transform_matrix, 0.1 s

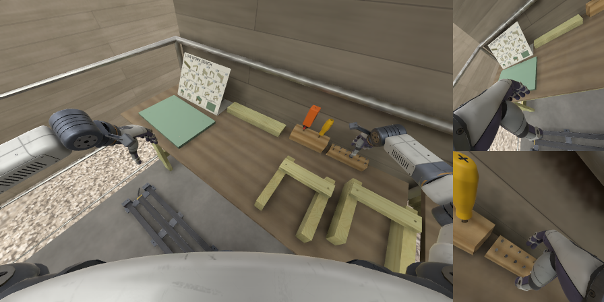R 596 -633 94, 0 0 -100, 78 -62 -1, 73, tips 15 3 124, 24 90 125, 6 91 125, -10 40 66, -22 39 60. L 468 291 250, 0 0 -100, -97 26 0, 82, tips 15 2 125, 21 -95 126, 4 -95 126, -12 -95 122, -28 -94 107. Base. Head 0 52. Camera 125 0 684, 62 0 -79, 0 -100 0
right matrix: 0.623 0.782 -0.005 0.596 0.782 -0.623 0.003 -0.633 -0.001 -0.005 -1.000 0.094; gripper: 0.073; thumb: 0.015 0.003 0.124; index: 0.024 0.090 0.125; middle: 0.006 0.091 0.125; ring: -0.010 0.040 0.066; little: -0.022 0.039 0.060
left matrix: -0.260 -0.965 -0.005 0.468 -0.965 0.260 -0.003 0.291 0.004 0.004 -1.000 0.250; gripper: 0.082; thumb: 0.015 0.002 0.125; index: 0.021 -0.095 0.126; middle: 0.004 -0.095 0.126; ring: -0.012 -0.095 0.122; little: -0.028 -0.094 0.107
base: 0.000 0.000 0.000
head: -0.001 0.907

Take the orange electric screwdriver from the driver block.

right matrix: 0.624 0.782 -0.001 0.607 0.782 -0.624 -0.004 -0.641 -0.004 0.002 -1.000 0.089; index: 0.023 0.091 0.125; little: -0.021 0.039 0.060
left matrix: -0.260 -0.965 -0.004 0.468 -0.965 0.261 -0.004 0.291 0.005 0.003 -1.000 0.250; ring: -0.012 -0.096 0.122; little: -0.028 -0.096 0.106
head: -0.003 0.907
